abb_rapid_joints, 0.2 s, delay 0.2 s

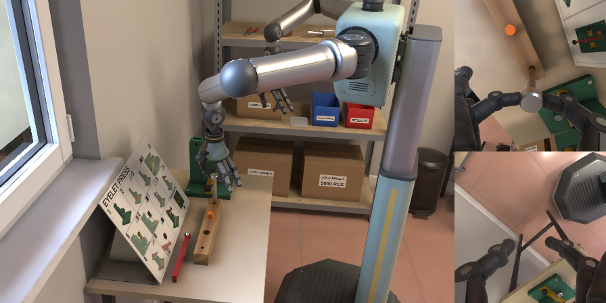R joints 98 51 -115 120 -71 -5 3, 430 -249 203, 0 0 -100, -90 44 0, 39, tips 0 -29 145, 23 102 129, 0 27 147, -23 102 129. L joints 90 53 -116 108 -66 -7 -52, 455 298 141, -2 1 -100, 96 -27 -2, 22, tips 0 22 129, 23 -80 144, 0 -17 130, -23 -84 142. Torso joints 824. Base. Camera -59 1522 944, 32 -83 -47, -93 -37 1
T_ROB_R: MoveAbsJ [97.9,50.9,-115.1,120.2,-71.1,-5.1,3.3], vmax, fine, tool0;
T_ROB_R: g_MoveTo 38.8;
T_ROB_R: Set_thumb [0.0,-29.2,144.9];
T_ROB_R: Set_index [23.0,102.5,129.3];
T_ROB_R: Set_middle [0.0,27.3,146.5];
T_ROB_R: Set_ring [-23.0,102.4,129.2];
T_ROB_L: MoveAbsJ [89.8,52.9,-116.0,107.9,-66.1,-7.5,-52.4], vmax, fine, tool0;
T_ROB_L: g_MoveTo 21.7;
T_ROB_L: Set_thumb [0.0,22.1,129.0];
T_ROB_L: Set_index [23.0,-79.7,144.3];
T_ROB_L: Set_middle [0.0,-17.3,130.4];
T_ROB_L: Set_ring [-23.0,-83.9,142.4];
Set_torso [824.0];
Set_base [0.0,0.0,0.0];

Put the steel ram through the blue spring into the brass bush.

T_ROB_R: MoveAbsJ [98.0,50.9,-115.1,120.2,-71.1,-5.0,3.3], vmax, fine, tool0;
T_ROB_R: g_MoveTo 38.6;
T_ROB_R: Set_thumb [0.0,-29.1,144.8];
T_ROB_R: Set_index [23.0,102.5,129.4];
T_ROB_R: Set_middle [0.0,27.7,146.4];
T_ROB_R: Set_ring [-23.0,102.6,129.0];
T_ROB_L: MoveAbsJ [92.8,53.0,-117.3,109.3,-66.9,-5.9,-51.3], vmax, fine, tool0;
T_ROB_L: g_MoveTo 7.2;
T_ROB_L: Set_thumb [0.0,12.5,124.6];
T_ROB_L: Set_index [23.0,-78.7,144.7];
T_ROB_L: Set_middle [0.0,-2.2,123.0];
T_ROB_L: Set_ring [-23.0,-80.8,144.2];
